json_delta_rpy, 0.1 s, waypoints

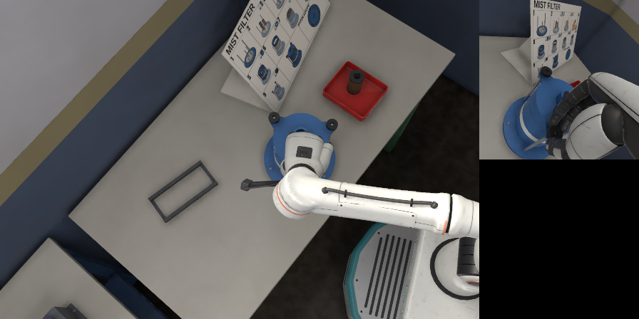R 562 -84 1053, 0 0 -100, 11 -99 0, 18, tips 21 46 177, 34 85 178, 9 85 178, -14 62 79, -31 60 72. Camera 474 298 2308, 18 -27 -95, -95 -29 -9

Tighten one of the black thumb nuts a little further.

{"arm": {"position": {"x": 0.1, "y": 0.1, "z": 0.3}, "rotation": {"roll": 0.0, "pitch": 0.3, "yaw": -0.5}, "grip": 0.09, "thumb": {"thumb_x": -0.3, "thumb_y": 0.6, "thumb_z": 0.0}, "index": {"index_x": 0.0, "index_y": 0.1, "index_z": 0.0}, "middle": {"middle_x": 0.0, "middle_y": 0.3, "middle_z": 0.1}, "ring": {"ring_x": -0.1, "ring_y": 0.1, "ring_z": -0.1}, "little": {"little_x": 0.6, "little_y": -1.0, "little_z": 0.6}}}
